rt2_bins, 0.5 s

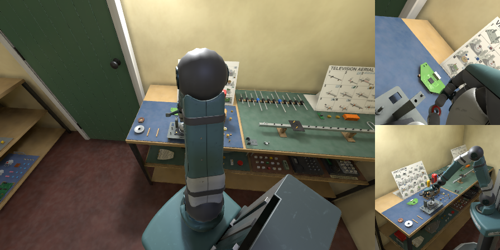R 469 -268 108, 2 -1 -100, 82 -58 3, 6, tips 18 32 107, 18 60 108, 6 45 63. Base. Head -43 49. Camera -3 120 735, 49 -45 -75, -68 -73 0

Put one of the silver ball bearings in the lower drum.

0 105 126 121 129 128 120 255 128 126 129 127 130 130 128 128 128 128 128 128 128 128
